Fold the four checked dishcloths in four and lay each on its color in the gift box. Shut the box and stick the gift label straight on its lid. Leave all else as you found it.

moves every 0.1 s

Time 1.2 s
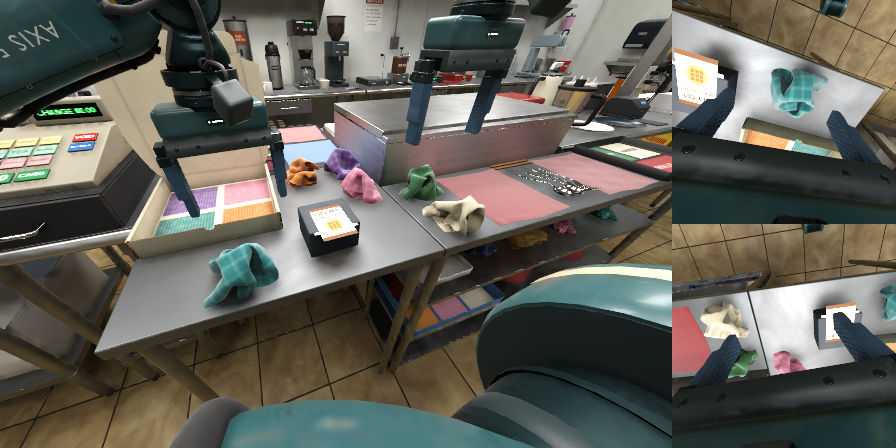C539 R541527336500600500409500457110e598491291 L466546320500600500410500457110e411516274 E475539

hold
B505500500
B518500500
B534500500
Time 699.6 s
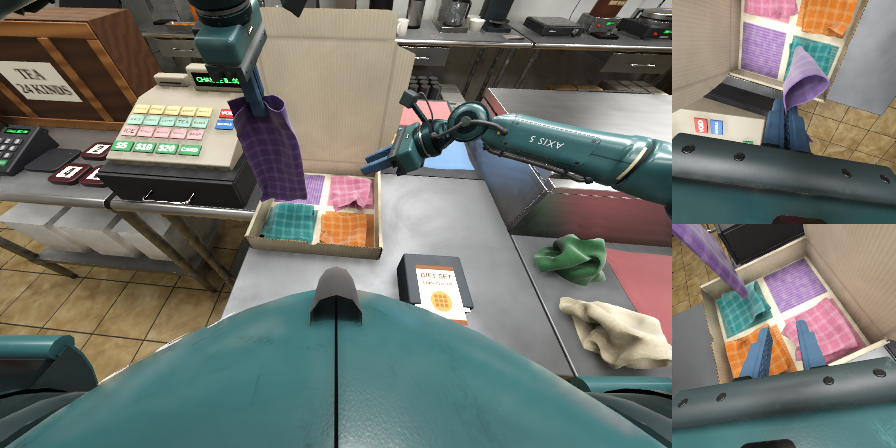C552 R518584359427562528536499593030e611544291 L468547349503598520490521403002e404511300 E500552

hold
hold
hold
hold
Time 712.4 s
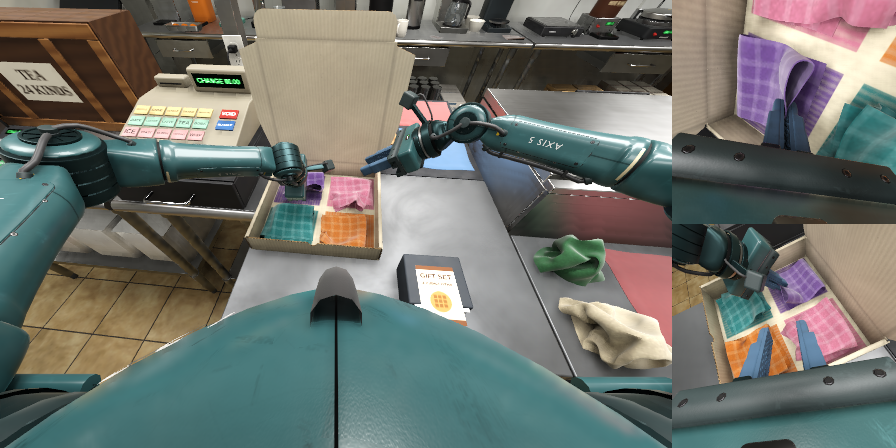C552 R518584359427562528536500593030e611544291 L475618376502584554499554416002e414546309 E500552

L501504496501500500500
hold
hold
hold
L500499500500500500515
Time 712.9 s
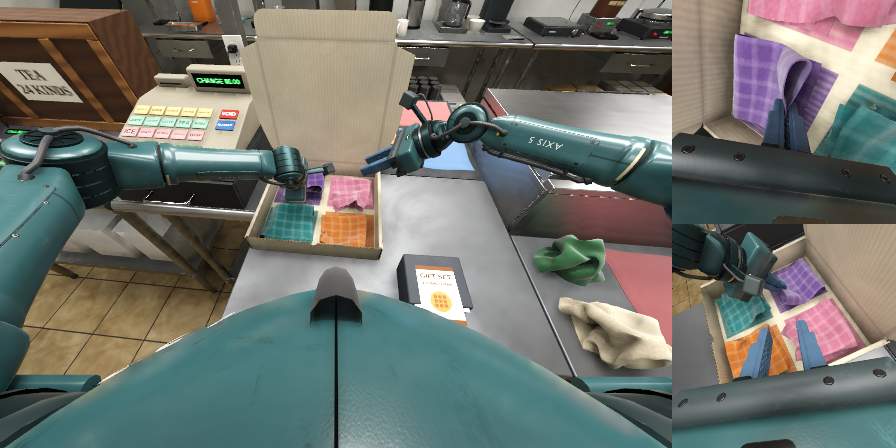C552 R518584359427562528536499593030e611544291 L476618375502584554499554416002e414547309 E500552

hold
L500499501
L500499501
L500499502
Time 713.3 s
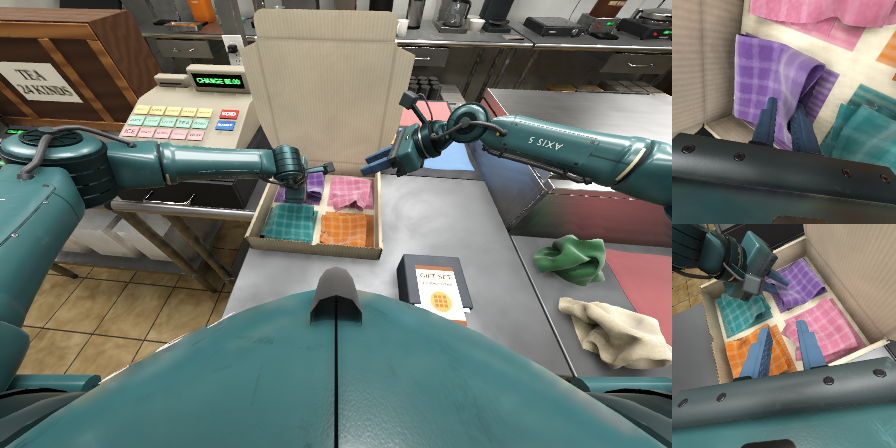C552 R518584359427562528536499593030e611544291 L475618375502584554499554416017e414547309 E500552

L499499501
L499498497
L498496492
L498495491
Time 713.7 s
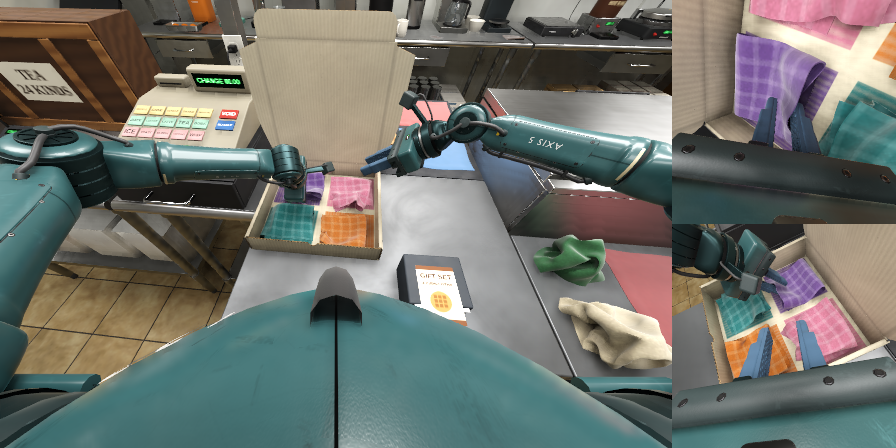C552 R518584359427562528536500593030e611544291 L475617374502584554499554416017e413546308 E500552

L498495491500500500504
L499492490
L500489488
L499488488
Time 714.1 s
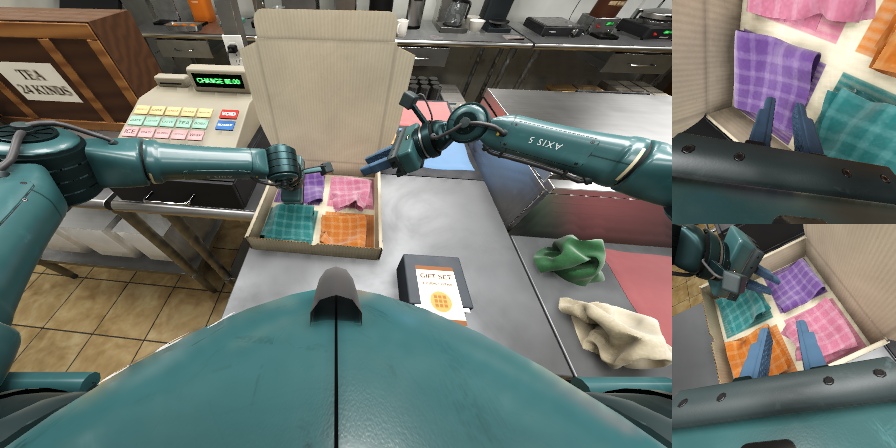C552 R518584359427562528536500593030e611544291 L475613369502584555499555416021e410544307 E500552

L500488488500500500504
L503485491
L506481493
Re500501500 L508480494e504486502
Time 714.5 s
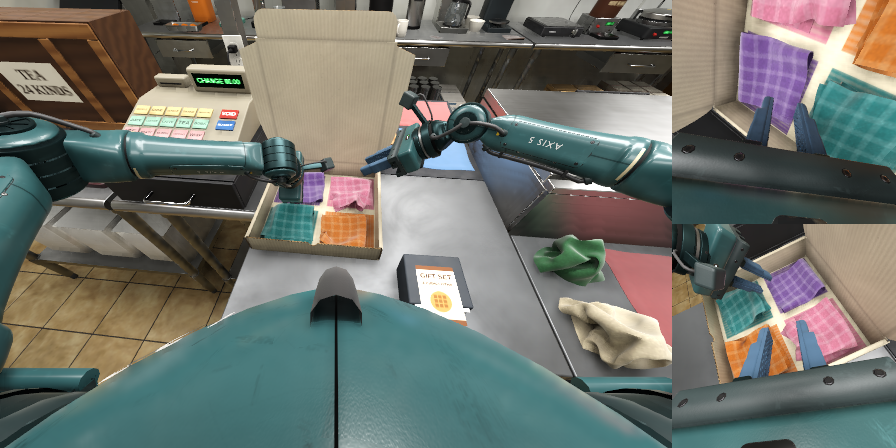C552 R518584359427562528536500593030e611544291 L476607365502584555499555416025e408541307 E500552

L509480494
L509480493
L509482493
L505489496
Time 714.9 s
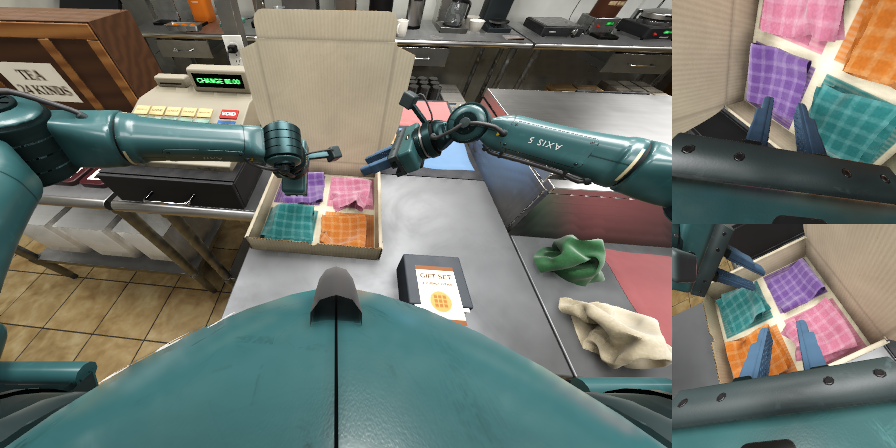C552 R518584359427562528536499593030e611545291 L479598362502584555499555416025e410536308 E500552

L502496499
hold
hold
R510496499501502501500 L506501499500500497500
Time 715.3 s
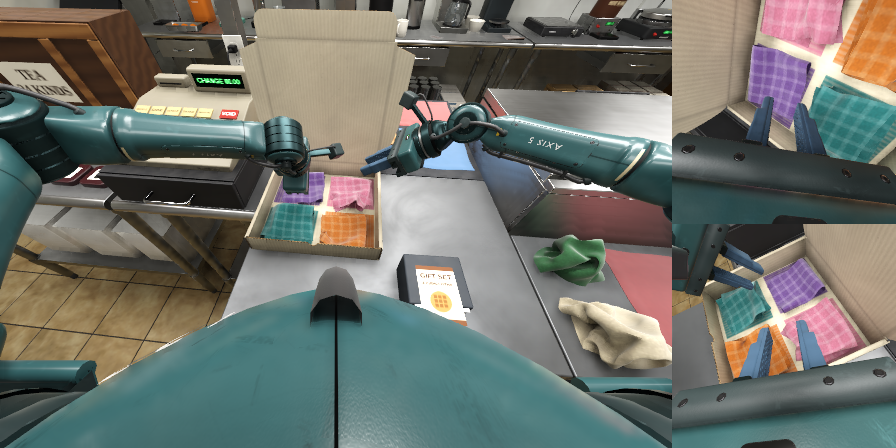C552 R518584359427562528536499593030e611545291 L480597362502584555499555416025e410535308 E500552

R519492499501503502500 L511501497500500493500
R523489499501503503500 L513501496501501492500
R523489499501504503500 L512501497501501491500
R523490499501504503500 L511502497501501491500
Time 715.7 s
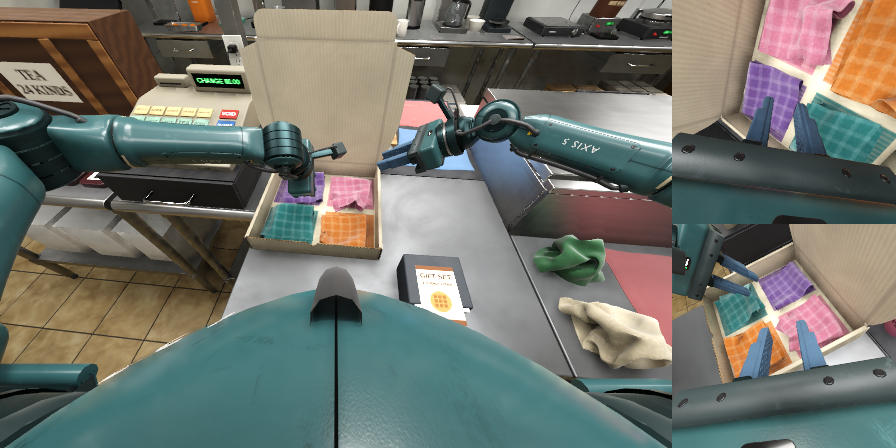C552 R528579358427559534541499591030e617544284 L486598360513582555505555417025e409538307 E500552

R523490499501503502500 L512501496501501492500
R523489499501503502500 L512501496501501492500
R523489500502504503500 L512503497501500491500
R522490500502504503500 L515509499501500491500
